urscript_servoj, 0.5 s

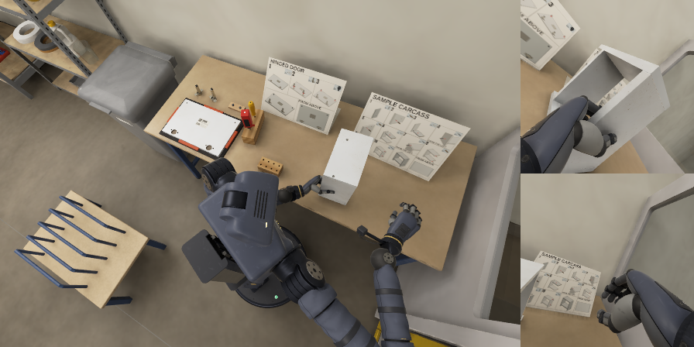R joints 35 90 -45 140 5 -36 99, 499 -262 312, 60 31 -74, 78 -2 63, 21, tips 15 29 124, 21 65 125, 4 65 125, -13 66 122, -28 68 109. L joints -19 3 -25 110 -37 2 116, 446 -21 127, 47 -88 0, -88 -47 -12, 9, tips 16 -33 124, 21 -58 125, 7 -57 125, -13 -54 122, -28 -55 109. Torso joints 726. Base. Camera 32 -226 1282, 17 38 -91, 78 -61 -11
servoj([0.6111, 1.5786, -0.7810, 2.4352, 0.0810, -0.6265, 1.7311]) # right
rq_move(199) # right
set_thumb([0.015, 0.029, 0.124]) # right
set_index([0.021, 0.065, 0.125]) # right
set_middle([0.004, 0.065, 0.125]) # right
set_ring([-0.013, 0.066, 0.122]) # right
set_little([-0.028, 0.068, 0.109]) # right
servoj([-0.3250, 0.0438, -0.4312, 1.9249, -0.6380, 0.0354, 2.0167]) # left
rq_move(230) # left
set_thumb([0.016, -0.033, 0.124]) # left
set_index([0.021, -0.058, 0.125]) # left
set_middle([0.007, -0.057, 0.125]) # left
set_ring([-0.013, -0.054, 0.122]) # left
set_little([-0.028, -0.055, 0.109]) # left
set_torso([0.726])
set_base([0.000, 0.000, 0.0000])

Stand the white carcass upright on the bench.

servoj([0.6107, 1.5826, -0.7817, 2.4376, 0.0766, -0.6259, 1.7368]) # right
rq_move(198) # right
servoj([-0.2137, 0.2032, -0.5847, 2.1191, -0.5273, -0.3581, 2.1878]) # left
rq_move(255) # left
set_thumb([0.023, -0.079, 0.096]) # left
set_index([0.020, -0.035, 0.113]) # left
set_middle([0.005, -0.041, 0.117]) # left
set_ring([-0.011, -0.045, 0.117]) # left
set_base([0.000, 0.000, 0.0002])
